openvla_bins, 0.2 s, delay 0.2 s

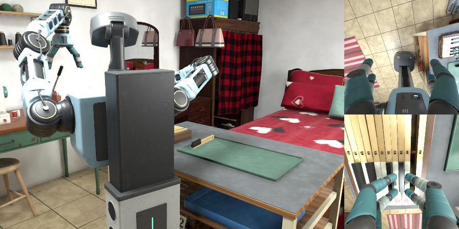R -79 75 1581, 0 97 23, 71 16 -69, 15, tips 19 -17 130, 19 15 131, -19 14 130, -19 -16 130. L -464 -211 1300, 0 97 23, 83 -12 54, 112, tips 19 66 131, 19 -66 131, -19 -66 131, -19 66 131. Base. Camera 520, 0 -97 -23

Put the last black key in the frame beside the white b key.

128 127 127 128 128 128 37 128 127 129 128 128 128 128 130 128 128 128 128 128 128 128 128 128 128 255 128 128 128 128 128 128 128 128 128 128 128 128 128 128 128
